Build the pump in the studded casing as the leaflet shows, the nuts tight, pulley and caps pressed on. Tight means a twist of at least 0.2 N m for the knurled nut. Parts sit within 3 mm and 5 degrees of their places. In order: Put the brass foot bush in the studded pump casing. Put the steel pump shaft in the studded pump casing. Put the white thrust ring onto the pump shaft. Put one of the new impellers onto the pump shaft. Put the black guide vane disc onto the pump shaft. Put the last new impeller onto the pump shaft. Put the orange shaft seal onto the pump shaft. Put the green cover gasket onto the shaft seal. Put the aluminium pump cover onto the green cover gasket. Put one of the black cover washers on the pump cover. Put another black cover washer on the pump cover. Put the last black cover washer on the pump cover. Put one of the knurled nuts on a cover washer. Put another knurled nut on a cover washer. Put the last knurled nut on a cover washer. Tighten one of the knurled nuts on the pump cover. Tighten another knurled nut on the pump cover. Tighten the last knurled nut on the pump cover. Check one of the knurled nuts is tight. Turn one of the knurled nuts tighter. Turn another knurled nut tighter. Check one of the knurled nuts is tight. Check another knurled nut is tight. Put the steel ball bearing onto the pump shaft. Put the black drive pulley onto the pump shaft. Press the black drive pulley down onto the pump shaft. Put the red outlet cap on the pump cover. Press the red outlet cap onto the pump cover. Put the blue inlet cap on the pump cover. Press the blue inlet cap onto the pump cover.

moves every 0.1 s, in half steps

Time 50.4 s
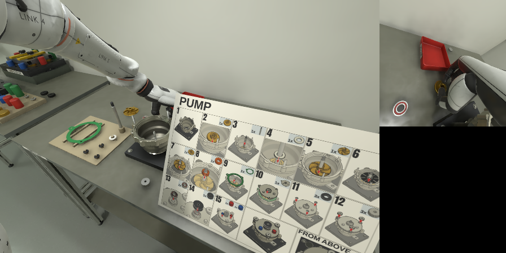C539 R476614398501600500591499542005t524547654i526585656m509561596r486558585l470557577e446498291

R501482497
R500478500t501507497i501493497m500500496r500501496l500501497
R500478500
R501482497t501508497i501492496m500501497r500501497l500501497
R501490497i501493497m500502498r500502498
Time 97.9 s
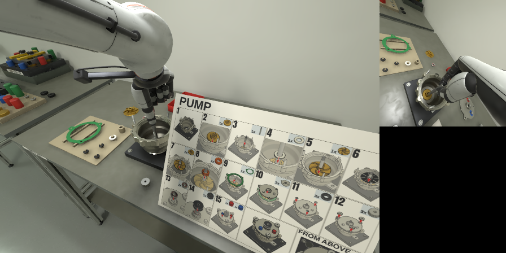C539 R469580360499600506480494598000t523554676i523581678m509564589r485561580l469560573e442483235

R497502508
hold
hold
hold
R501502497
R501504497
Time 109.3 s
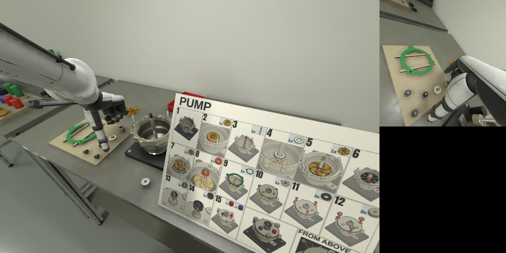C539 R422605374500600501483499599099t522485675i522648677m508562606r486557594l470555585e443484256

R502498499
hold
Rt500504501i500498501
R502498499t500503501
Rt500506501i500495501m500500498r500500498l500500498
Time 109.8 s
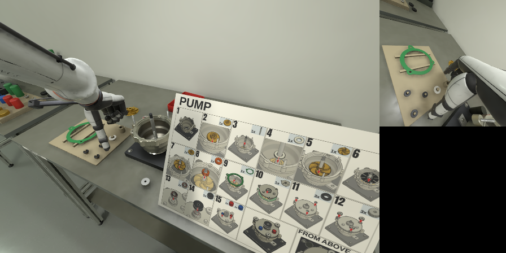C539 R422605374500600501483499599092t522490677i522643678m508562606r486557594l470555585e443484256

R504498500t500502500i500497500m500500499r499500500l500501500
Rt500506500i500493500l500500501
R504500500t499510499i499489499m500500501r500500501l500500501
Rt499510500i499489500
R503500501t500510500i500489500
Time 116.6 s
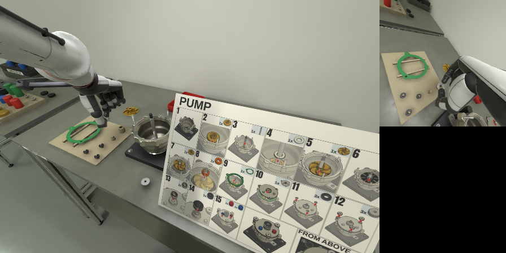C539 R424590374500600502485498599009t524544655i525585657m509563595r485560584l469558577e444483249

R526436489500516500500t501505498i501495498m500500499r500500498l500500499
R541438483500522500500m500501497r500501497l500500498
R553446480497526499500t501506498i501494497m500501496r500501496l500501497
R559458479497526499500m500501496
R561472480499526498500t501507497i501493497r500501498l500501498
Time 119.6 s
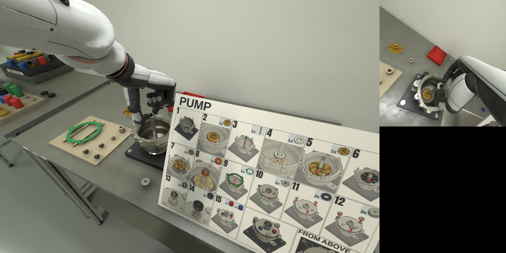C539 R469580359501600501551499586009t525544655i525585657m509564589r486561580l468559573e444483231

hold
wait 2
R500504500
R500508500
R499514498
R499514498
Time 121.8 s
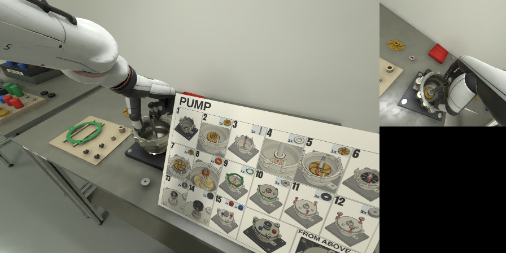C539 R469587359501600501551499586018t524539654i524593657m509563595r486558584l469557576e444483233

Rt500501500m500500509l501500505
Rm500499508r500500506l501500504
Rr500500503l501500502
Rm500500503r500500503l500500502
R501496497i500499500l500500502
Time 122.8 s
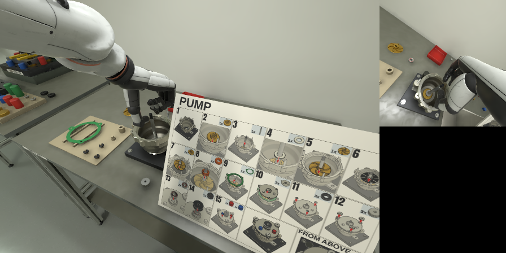C539 R469580359501600501551498586017t524540655i524593656m509562605r486557594l470556584e444483231

R500462500
R501466502
R500472500
R500478500
R499488498
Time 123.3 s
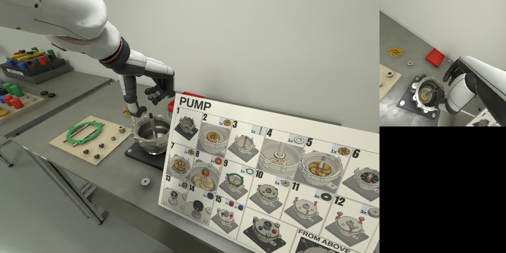C539 R469572359501600501551499586016t524540655i524593656m509562605r486557594l470556584e443484228

R502494499
hold
hold
hold
R492500511
R483502524
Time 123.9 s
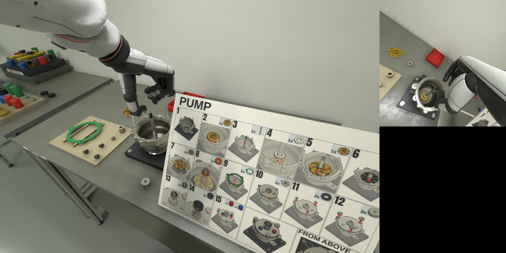C539 R469572360501600501551499586016t524540655i524593656m509562605r486557594l470556584e443484229

R475502542
R469502554
R459502564
R452504572
R449506576
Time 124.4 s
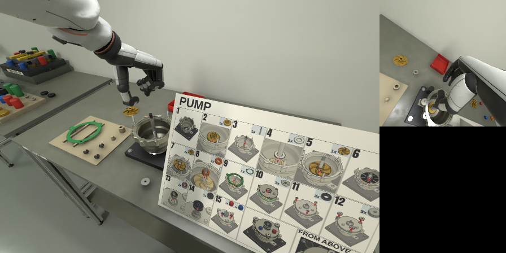C539 R459573376501600500551499586016t524540655i524593656m509562605r486557594l470556584e445483245

R451508575
R453516574
R451524575
R451532575
R451534575
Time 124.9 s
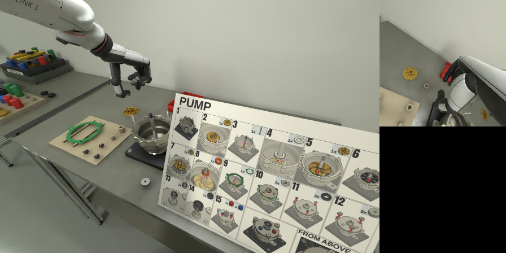C539 R445579397501600500551500586016t524540655i524593656m509562605r486557594l470556584e442487267

R450540573t500502499i500497499m500500499r500500499l500500499
R452544568t500500499i500499500m500500501r499500500l500500501
R456548559t500502499i500498499m499500500r500500499l500500499
R461550551t500499500i500501500m500500501r500500501l500500501
R470554542t500501500i500498499m500500499r500500499l500500499
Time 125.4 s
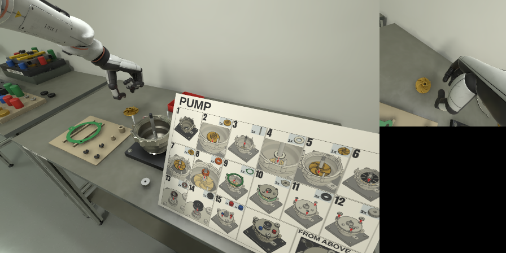C539 R432592416501600500551500586014t524541654i524592656m509562605r486557594l470556584e436497288

R475558535t500500501i500500501m500500501r500500501l500500501
R482562527t500501500i500498500m499500500r500500499l500500499
R488560520t500500501i500500501m500500501r500500501l500500501
R494548510
R497534504
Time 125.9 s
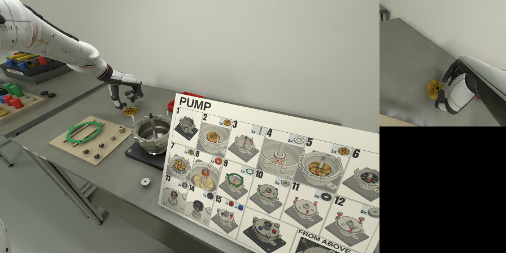C539 R426608423501600500551499586014t524541655i525592657m509562605r486557594l470556585e433505298

R501516502
Rr500500499
hold
hold
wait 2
R503498496
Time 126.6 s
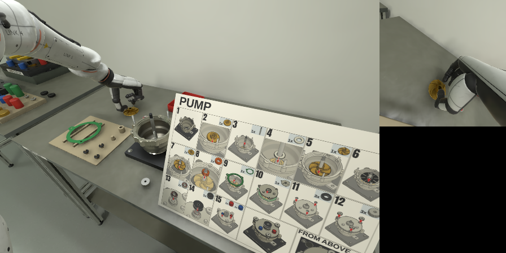C539 R426610423501600501551499586014t524541655i525592657m509562605r486557594l470556585e433505299

hold
hold
hold
R501500497
R502504499
R502506499
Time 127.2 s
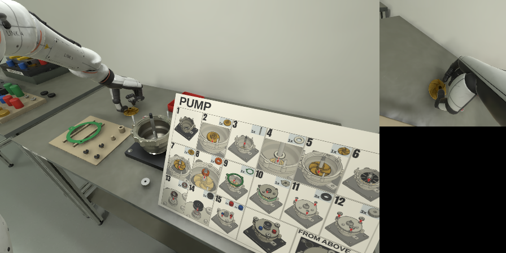C539 R426611423501600501551499586014t524541655i525592657m509562605r486557594l470556585e433506299

R503506496
R503508496
R503508496t500501500
R503506496
R501502497
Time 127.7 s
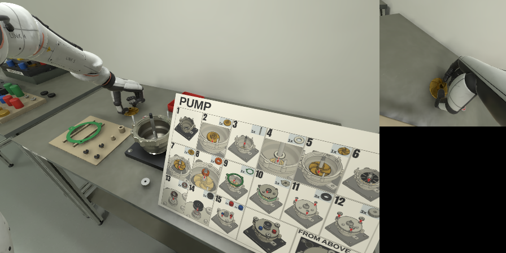C539 R427614423501600501551499586014t524542655i525592657m509562605r486557594l470556585e433506300

hold
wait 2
Rt500504500i500495500
hold
Rt500504500i501494500
Rt500503500i501494500
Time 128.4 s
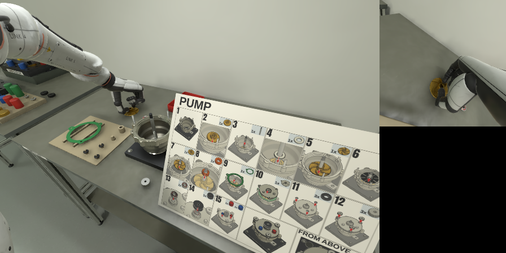C539 R427614423501600501551499586008t524546655i525587657m509562605r486557594l470556585e433506300

Ri501494500
Rt500497499i500494499
Rt500499499i500498499
Rt500502498i500497498m500500498r500500499l501500498
Rt501504499m500500496r500500496l501500496
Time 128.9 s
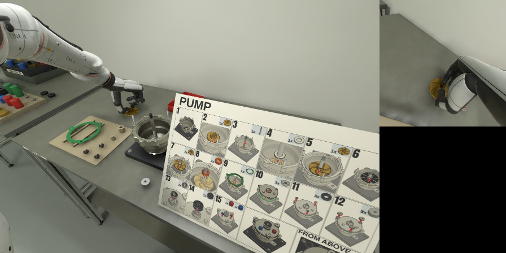C539 R427614423501600501551499586005t524545654i526582657m509562605r486557593l470556585e433506300

Rt501505499i501496499m500500495
R501498497m500500495r500500496l500500496
Rm500500495r500501496l500501497
Rl500501497
Rt500505498m500501497r500501497l500501498
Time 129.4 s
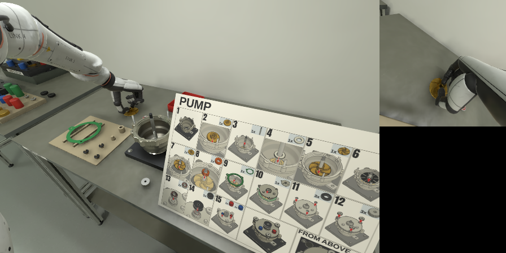C539 R427614423501600501551499586004t525546655i526581657m509562597r486557587l470557579e433506300

Rr500501498
hold
hold
R501496497
R501492497
R504486498i500496498m500500499r500501499l500501499
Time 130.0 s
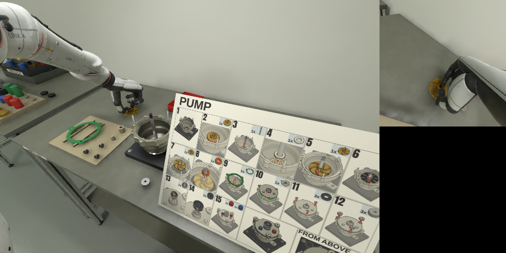C539 R426613423501600501551499586004t524547655i526581657m509563596r486558585l469557578e433506300

R504482498m500500498r500501497l500501498
R504480498t501504499r500501498
R502482499
R502488499m500500501r500500501l501500500
Rt500502499m500500501
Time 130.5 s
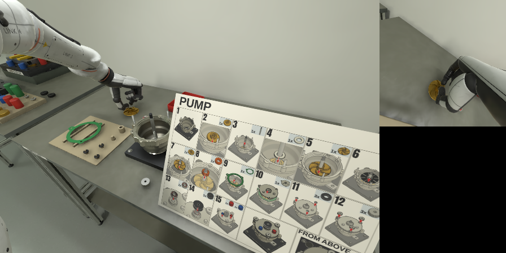C539 R427610423501600501551499586000t525550654i526578655m509563594r486559583l469558576e433505298

R501498497t500502499i500498500m499500500r499500500
Rt499504501i500497502m499499511r500498510l500497509
hold
Rt499504501i500497501
Rt500498500i499505499
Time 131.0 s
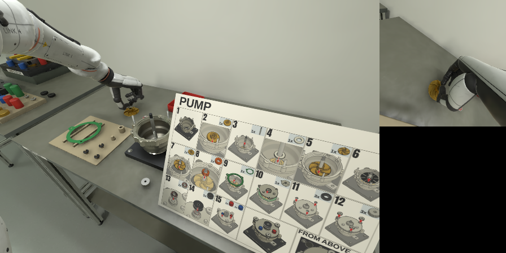C539 R427610423501600501551499586000t524555654i526576657m509561604r486557594l469555584e433505298

Rt500492500i498511499
Rt500486501i498515499
hold
Rt500494500i499506500
hold
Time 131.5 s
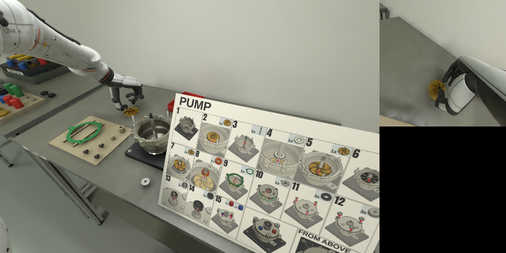C539 R427610423501600501551499586014t524542655i524591656m509562605r486557594l469555585e433505298

hold
hold
hold
R503500496504500498500
R504502495507500496500
R504504494509500495500
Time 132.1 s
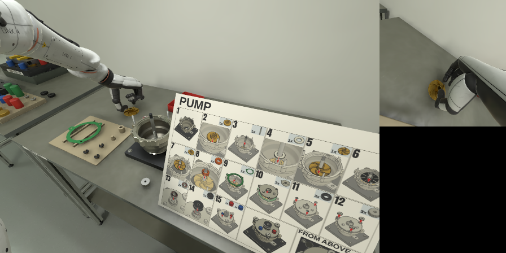C539 R427610423502600504551496586014t524541655i524592656m509562605r486557594l469555585e433504298

R504506494511500495500
R502508495
R500510496
R501512497
R501512497t500501500i500499500
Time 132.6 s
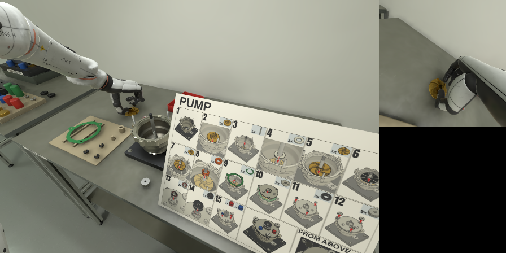C539 R427613422505600508550491586014t524541655i524592656m509562605r486557594l469555585e432504297

R501508497502500499500
R502502499
R500500500
hold
R501498497
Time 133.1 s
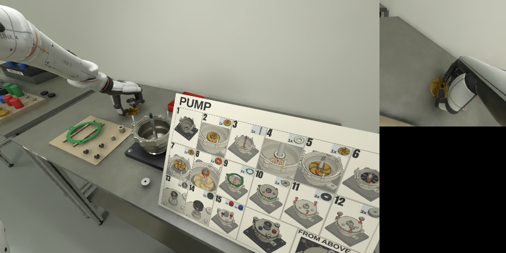C539 R427615423505599509550490586013t524542655i525591656m509562605r486557594l469555585e432505298

hold
Rt500502500i500497500
Rt500504500i500495500
hold
Rt500504500i500495500
Rt500498500i500495500
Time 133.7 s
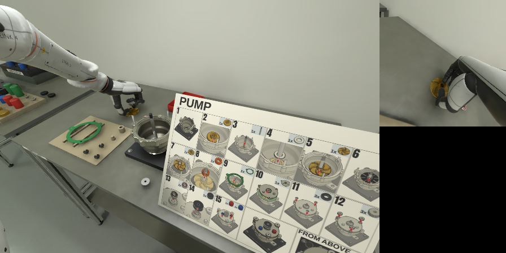C539 R427615423505599509550490586007t524546655i525587657m509561605r486557594l469555585e432504298

Ri501495500
Ri501494500
Rt501503499i501498498r500500499l501501499
Rt501506498i501497497m500500497r500500496l501501497
Rt501508497i501496496m500500495l501501496
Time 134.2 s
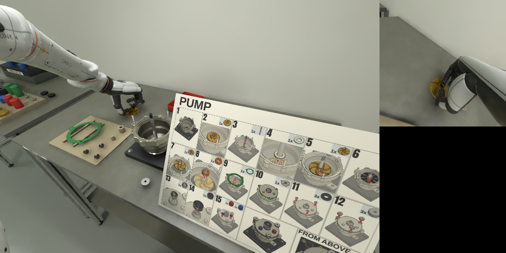C539 R427615423505599509550490586005t525546654i526583656m509562603r486557592l470556583e432504298

Rr500500496
Rt500504499i500497499m500500495r500500496l501501496
Rt500503499i500498500m500500496r500500496
Rm500500496r500501496l500500497
Ri500498500m500501497l499501498
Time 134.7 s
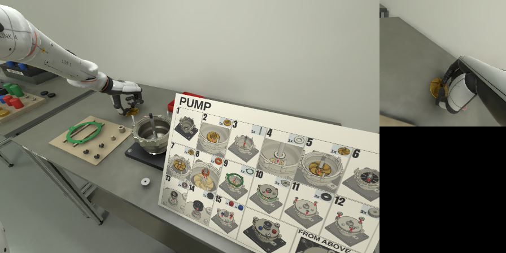C539 R427614423505599509550490586004t524547654i526582655m509562597r486557586l471557578e432504298

hold
hold
R502496499
R501492497
R501488497
R501484497t500504499i500496499m500500501r499501500
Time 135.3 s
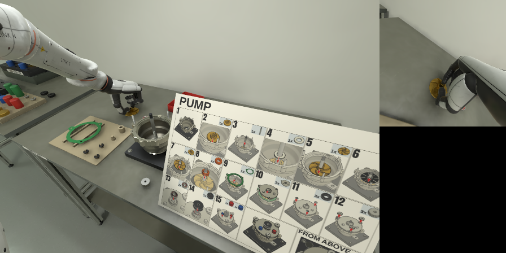C539 R427613422505599509550490586004t524547654i526582656m509563595r486558585l469558577e432504297

R502478499t500504499m501500500r499501499
R502480499t501505499i501496498m500500498r499502498l500500498
R502488499t501504499i501496498m500501497r500501497l500501497
Rt500502502i500497502m499499511r500498510l501498508
Rt499502502
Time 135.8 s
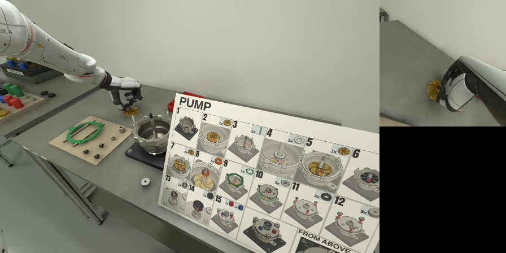C539 R427610423505599509550490586000t525553653i527576656m509561599r486557588l470556579e432503296

Rt499502502i500498502l501498509
Rt499498501i499506500
Rt500491500i499511499m500501501
Rt500487501i498515500
Rt500490500
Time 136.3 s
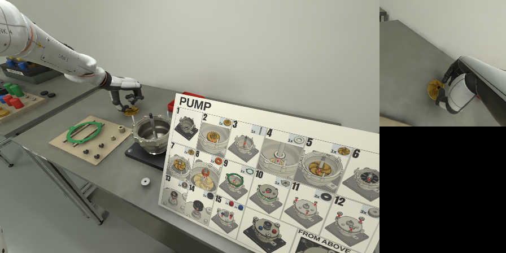C539 R427610423505599509550490586010t524545655i525589657m509562605r486557594l470556585e432503296

hold
hold
hold
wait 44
R502500499498500501500
hold
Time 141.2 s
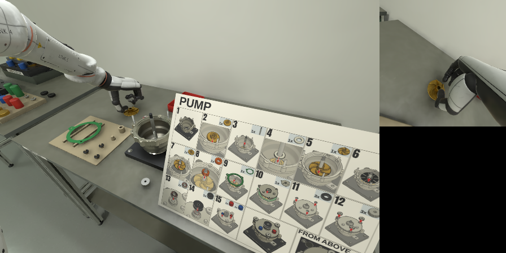C539 R427610423505600508550490586014t524541655i525592657m509562605r486557594l470556585e432503296

R499504498496500502500
R499504498
R500508500
R501508497
R501508497
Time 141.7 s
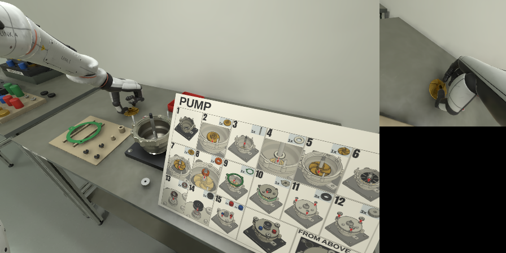C539 R427613423504600506550492586014t524541655i525592657m509562605r486557594l470556585e432504298

R501506497i500499500
R501504497
R501502497
R502500499
hold
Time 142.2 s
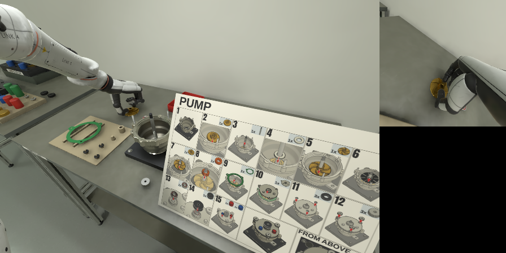C539 R427614423504600507550492586014t524541655i525591657m509562605r486557594l470556585e432505298

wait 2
R501498497t500505500i500494500
hold
Ri500494500
Rt500503500i501494499
Ri501494499
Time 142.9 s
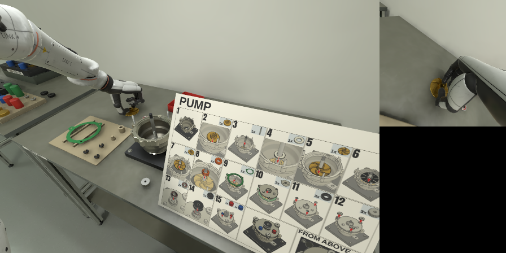C539 R427614423504600507550492586006t524546655i525585657m509562605r486557594l470556585e432505298

Rt501497500i501494500
Rt501501498i501497498r500500499l500500499
Rt501503498i501497498m500500498r500500497l500500498
Rt500507498i500496498m500500497l500500497
Ri500497499m500500496r500501497
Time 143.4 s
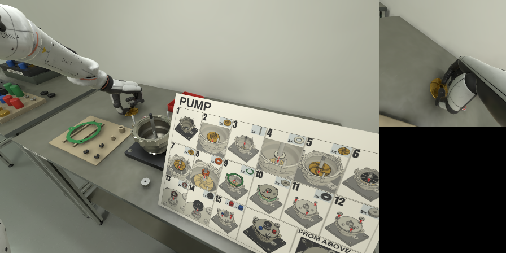C539 R427614423504600507550492586005t525546654i526581656m509562603r486557591l470556582e432505298

Rr500501498l500500498
Rm500500498r500501498
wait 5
R504496498
R503494496
R501492497
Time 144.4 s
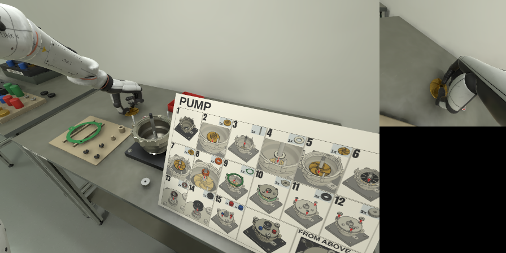C539 R427614423504600507550492586004t524547655i526582657m509562601r486558589l469556581e432505298

R501492497i501495498m500500499r500500499l501501499
R502490499t501506498i501494498m500500498
Rt501507497i501494497r500500498l501501498
Rt501508497i501493497m500500497r500501497l500501498
Rt501509496i501492496m500500496r500501496l500501497
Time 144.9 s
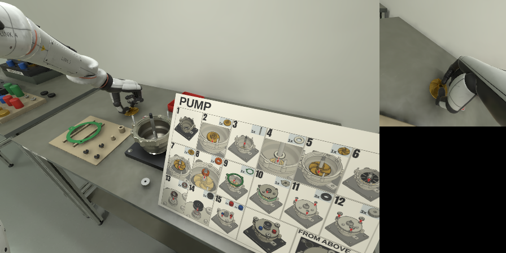C539 R427613423504600507550492586004t524547655i526582657m509562598r486558587l470557579e432504298

Ri501491496m500500496r500501496l500501497
Rt501510496m500500496r500501496l500501497
R501494497i502491495m500500496r500501496l500501497
R501492497
R502490499m500501497r500501497l500501497
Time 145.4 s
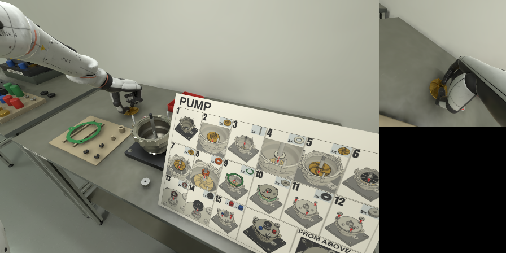C539 R427612423504600507550492586003t524547655i526582658m509562592r486560582l469559574e432504297

R502492499
R503492496i502490494m500502498r499502498
Rt501512494i502488493
Rt501514494i502487493
R502498499t502515493i503486492
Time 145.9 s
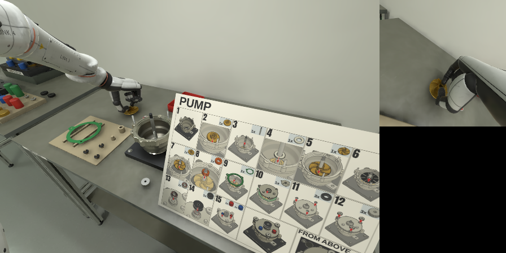C539 R427611423504600507550492586004t524547655i525582658m509564589r485561579l469560572e432504297

Rm500500501r500500501l501500501
R501494497t502516493i503485492l501499501
R501490497t502516492i502484491r500499501
R499486498t502517492
R499486498
